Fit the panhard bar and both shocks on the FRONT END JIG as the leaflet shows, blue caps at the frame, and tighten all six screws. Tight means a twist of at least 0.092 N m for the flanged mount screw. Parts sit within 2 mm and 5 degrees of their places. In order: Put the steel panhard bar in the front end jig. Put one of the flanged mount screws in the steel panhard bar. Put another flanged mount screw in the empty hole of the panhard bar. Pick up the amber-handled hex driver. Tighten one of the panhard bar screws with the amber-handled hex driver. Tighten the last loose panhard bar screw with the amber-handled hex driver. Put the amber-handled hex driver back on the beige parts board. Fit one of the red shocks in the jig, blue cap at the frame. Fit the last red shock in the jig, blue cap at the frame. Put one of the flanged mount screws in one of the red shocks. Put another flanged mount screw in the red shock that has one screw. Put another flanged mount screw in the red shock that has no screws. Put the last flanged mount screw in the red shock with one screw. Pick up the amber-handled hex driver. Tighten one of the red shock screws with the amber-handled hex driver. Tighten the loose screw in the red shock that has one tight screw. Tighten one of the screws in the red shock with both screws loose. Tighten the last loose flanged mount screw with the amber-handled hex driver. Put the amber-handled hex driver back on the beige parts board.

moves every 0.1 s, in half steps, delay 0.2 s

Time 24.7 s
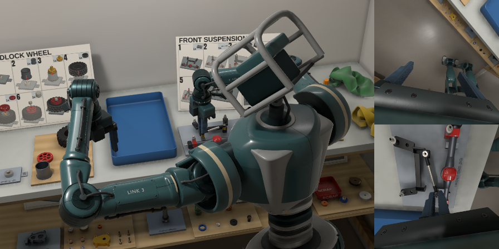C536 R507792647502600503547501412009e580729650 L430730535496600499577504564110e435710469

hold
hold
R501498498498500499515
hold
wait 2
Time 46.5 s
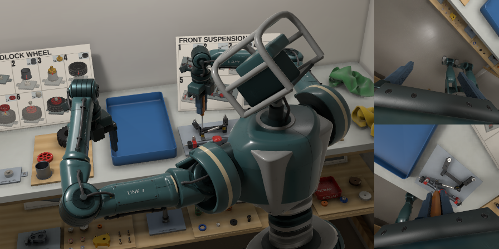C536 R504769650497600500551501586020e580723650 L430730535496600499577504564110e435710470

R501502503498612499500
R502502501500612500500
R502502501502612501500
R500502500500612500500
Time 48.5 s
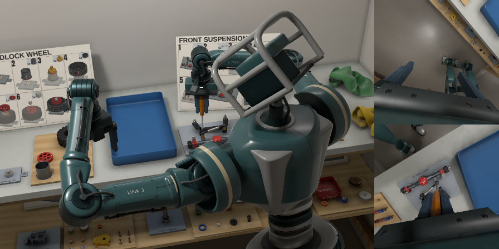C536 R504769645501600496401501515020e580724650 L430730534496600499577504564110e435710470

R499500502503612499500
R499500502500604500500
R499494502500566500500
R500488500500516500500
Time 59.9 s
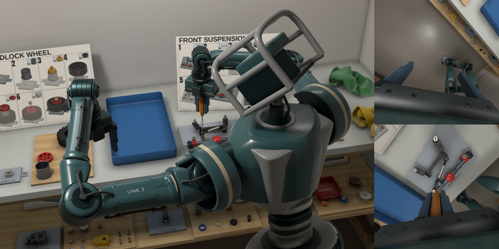C536 R507770649501600503584501446020e580725650 L430730534496600499577504564110e435709469

R501502498500614500500
R501502498500614500500
R500502500500614500500
R498502499501614498500
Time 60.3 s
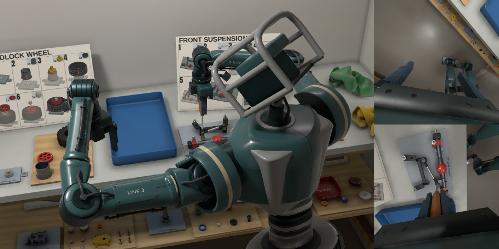C536 R508770647502600501513501401020e581724650 L430730534496600499577504564110e435710470

R498502499501614498500
R497502501500616500500
R499502502500616500500
R499502502500614500500
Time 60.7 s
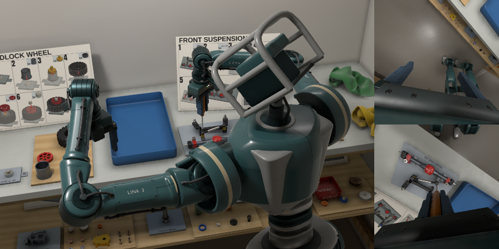C536 R506770645503600499433501425020e580725650 L430730534496600499577504564110e435710470

R499502502501614498500
R499504502501614498500
R499504502501614498500
R499504502501614498500
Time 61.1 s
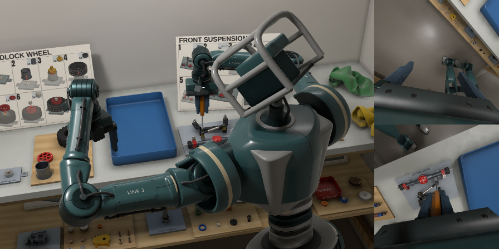C536 R504770645500600496400500503020e580726650 L430730534496600499577504564110e435710470

R499504502501616498500
R499502502500606500500
R502496501500566500500
R502492501500516500500
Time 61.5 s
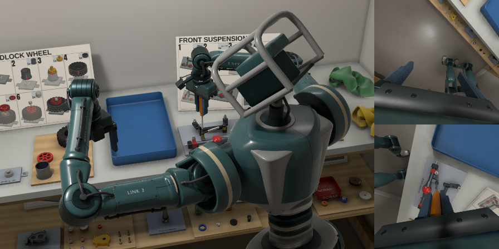C536 R503770647498600497437501578020e579727650 L430730534496600499577504564110e435710470

R500490500499456497500 L500500500
R500490500501410498500
R501498498500390500500
R503502499500386500500
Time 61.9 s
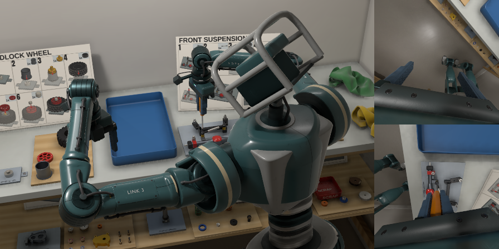C536 R503769647498600497449501586020e579726650 L430730535496600499577504564110e435710470

R503500499500386500500
R500498500502386501500
R502500501500386500500
R502500501500386500500
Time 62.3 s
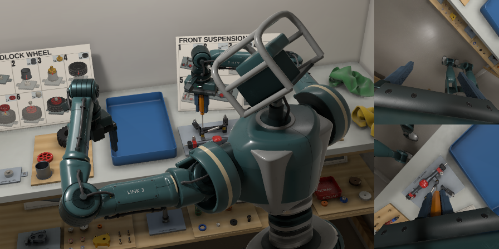C536 R504769646500600497404501529020e579726650 L430730535496600499577504564110e435710470

R502500501499388502500
R502500501499386502500
R499500502500386500500
R499500502500386500500
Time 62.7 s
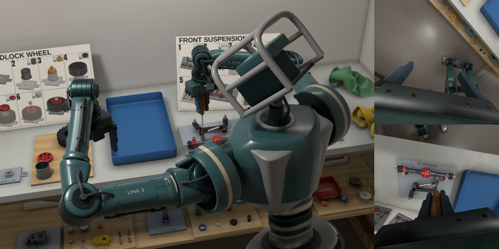C536 R506769645503600498422501438020e580725650 L430730535496600499577504564110e435710470

R499498502500386500500
R501498503500386500500e502488501
R501500503500386500500
R499500502499386502500
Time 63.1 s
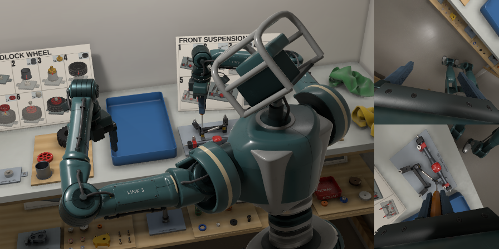C536 R507769646503600500486501401020e580725650 L430730535496600499577504564110e435710470

R499500502499388502500
R499500502500386500500
R498500499500386500500
R498502499500386500500
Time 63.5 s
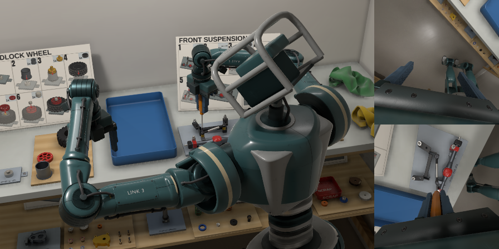C536 R508768649501600502574501433020e580724650 L430730535496600499577504564110e435710470

R498502499500386500500
R498500499500386500500
R498500499500386500500
R498500499500386500500
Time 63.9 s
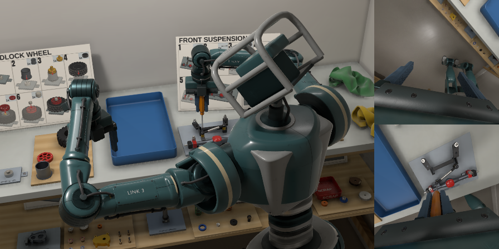C536 R506769650499600502599501512020e580724650 L430730535496600499577504564110e435710470

R498500499500386500500
R500500500500394500500
R500500500500434500500
R501500498500476500500
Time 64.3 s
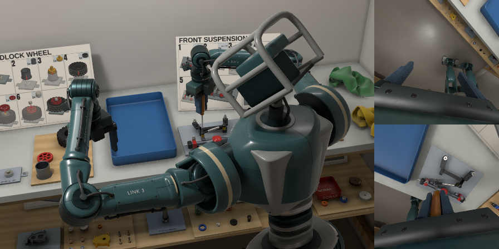C536 R504769650497600500555501584020e579724650 L430730535496600499577504564110e435710470

hold
hold
hold
hold
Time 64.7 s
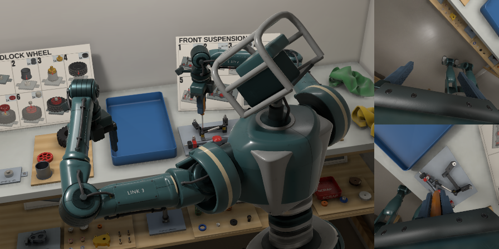C536 R504769649497600500528501596020e579724650 L430730535496600499577504564110e435710470

hold
R500504500
R498508499500508500500
R500506500500548500500
R502504501500590500500
R501502503500610500500
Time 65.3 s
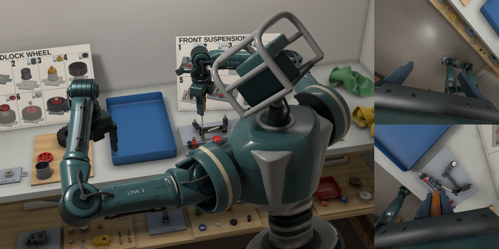C536 R504770649497600500535501594020e579724650 L430730535496600499577504564110e435710470

R501502503500614500500
R502502501500614500500
R502500501500614500500e504498500
R500502500500614500500
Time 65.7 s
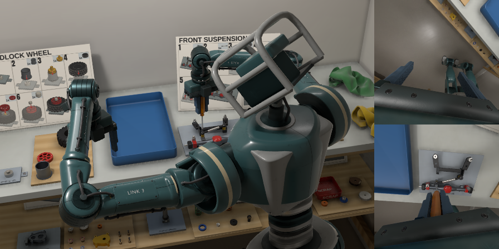C536 R505770650498600502592501538020e579725650 L430730535496600499577504564110e435710470

R500502500500614500500
R500500500500614500500
R501500498500614500500
R501500498502614501500
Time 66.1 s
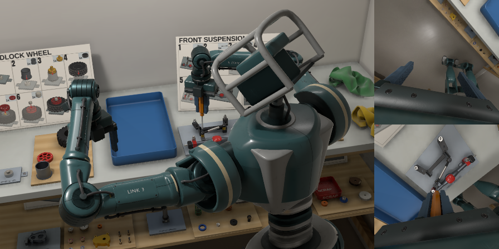C536 R507770649501600503589500455020e579725650 L430730535496600499577504564110e435709469

R499500497502614501500
R498500499499614502500
R498500499499614502500e502494501
R498500499502614501500
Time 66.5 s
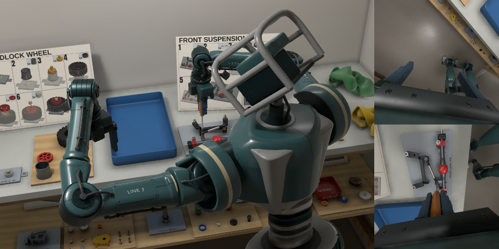C536 R508770647503600502524501403020e580726650 L430730535496600499577504564110e435709469

R498500499502614501500
R498500499502614501500
R497500501499614502500
R497500501500614500500
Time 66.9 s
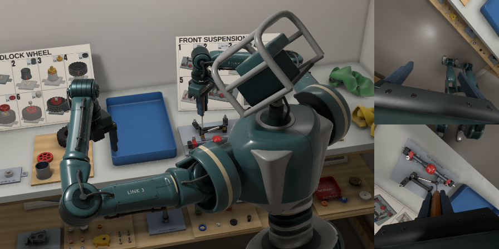C536 R506770645504600499441501419020e580725650 L430730535496600499577504564110e435710469

R497500501502614501500
R497500501502614501500
R497500501502614501500
R497500501500614500500
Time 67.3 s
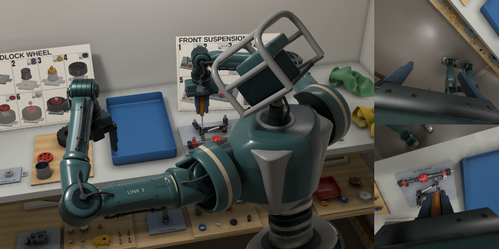C536 R504770645501600497400501492020e579726650 L430730535496600499577504564110e435710469

R498500503500612500500
R499500502500614500500
R499498502503606499500
R499494502503566499500
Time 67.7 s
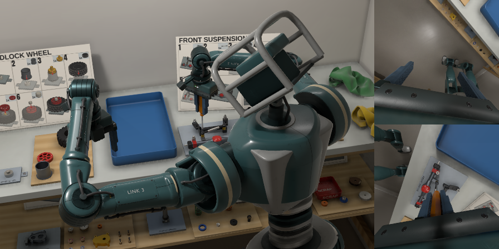C536 R503770647499600496429502570020e579727650 L430730535496600499577504564110e435710469

R500488500500516500500
R500488500500456500500
R501490498502410501500
R502500497500390500500
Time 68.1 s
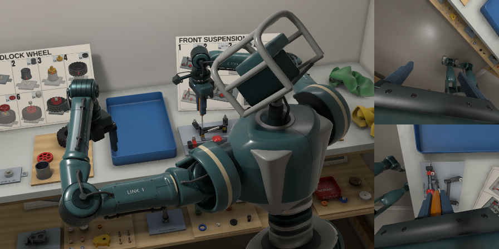C536 R503769648498600497457501590020e579727650 L430730535496600499577504564110e435710469

R503500499500388500500
R502500501500386500500
R502500501500386500500
R502502501500386500500
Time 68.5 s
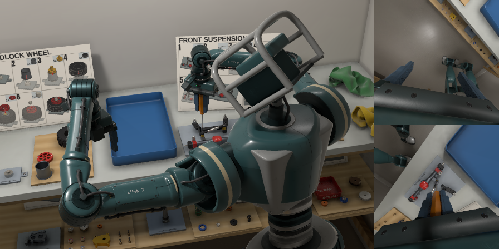C536 R504768646500600497404501529020e579726650 L430730535496600499577504564110e435710469

R502502501500386500500
R502500501500386500500
R502500501500386500500
R502500501499386502500
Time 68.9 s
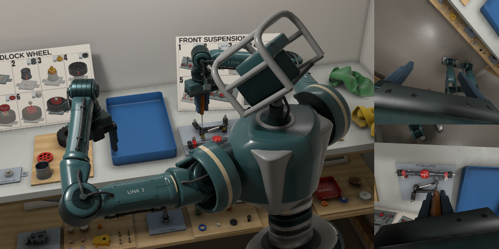C536 R506768645503600498416501446020e579726650 L430730535496600499577504564110e435710469

R501500503499386502500
R501500503500386500500
R499500502500386500500
R497498501500386500500
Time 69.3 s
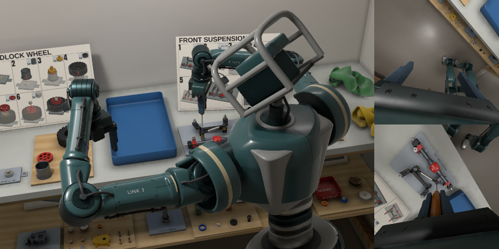C536 R507768647503600500486500401020e580726650 L430730535496600499577504564110e435710469

R499498502500386500500
R499500502500386500500
R497500501499386502500
R497500501499388502500
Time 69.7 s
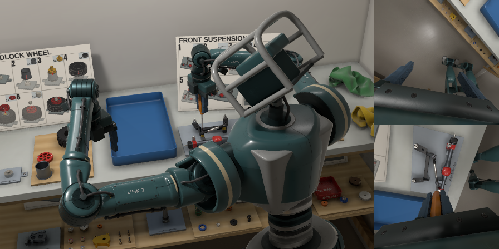C536 R507768648502600502567500425020e579725650 L430730535496600499577504564110e435710469

R498500499500386500500
R498500499500386500500
R498500499500386500500
R498500499500386500500
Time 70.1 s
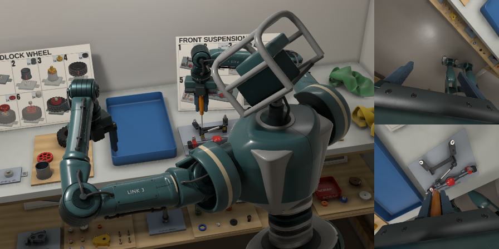C536 R506769650499600503600501502020e579725650 L430730535496600499577504564110e435710469

R498500499500386500500
R498500499500386500500
R498500499500394500500
R500498500500434500500
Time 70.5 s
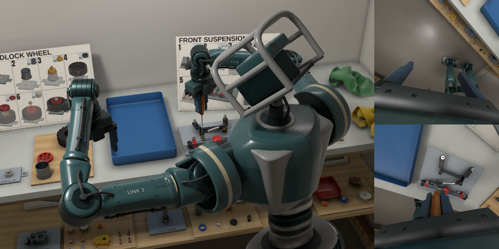C536 R504769650497600501564501577020e579725650 L430730535496600499577504564110e435710469

hold
R501500498500496500500
hold
R500500500
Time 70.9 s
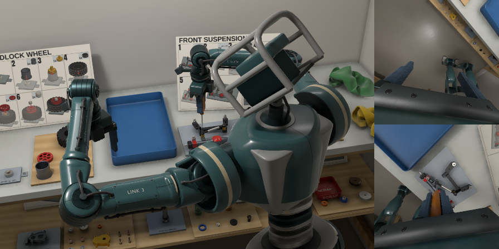C536 R503768649497600500528501596020e579724650 L430730535496600499577504564110e435710469

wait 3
R500508500
R500514500500508500500
R502510501500548500500e506496501
R500504500502590501500e504498500
